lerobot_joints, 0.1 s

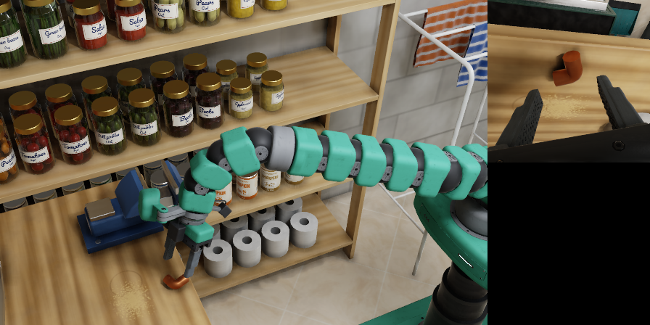R joints -7 24 13 0 7 29 -38, 833 -107 63, 34 14 -93, -36 93 1, 61. Torso joints 247. Camera 1041 730 1101, -30 -69 -66, -92 40 0
{"j1.pos": -7.5, "j2.pos": 24.3, "j3.pos": 12.7, "j4.pos": 0.4, "j5.pos": 6.5, "j6.pos": 29.0, "j7.pos": -38.2, "grip.pos": 56, "t1.pos": 246.9}

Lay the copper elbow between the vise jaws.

{"j1.pos": -7.3, "j2.pos": 24.6, "j3.pos": 12.6, "j4.pos": 0.2, "j5.pos": 6.9, "j6.pos": 29.0, "j7.pos": -38.1, "grip.pos": 56, "t1.pos": 246.9}
